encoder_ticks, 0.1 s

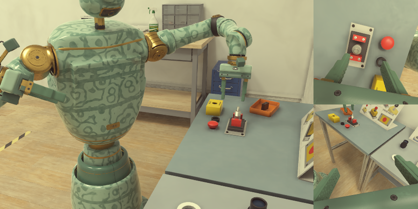R joints 44 58 6 114 -96 105 -87, 451 -266 1100, 24 85 -47, 93 -7 35, 110. L joints -22 107 37 115 -99 88 -45, 457 363 967, 13 -16 -98, -80 -60 -1, 62. Torso joints 237. Base. Camera 1137 -410 1345, -78 50 -38, 54 84 -2
2553,2704,2115,3350,959,3240,1063,110,1792,3261,2471,3359,918,3047,1537,62,237,0,0,2048

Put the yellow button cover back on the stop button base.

2553,2704,2115,3350,958,3240,1063,110,1899,3034,2451,3436,814,3145,1455,68,237,0,0,2048
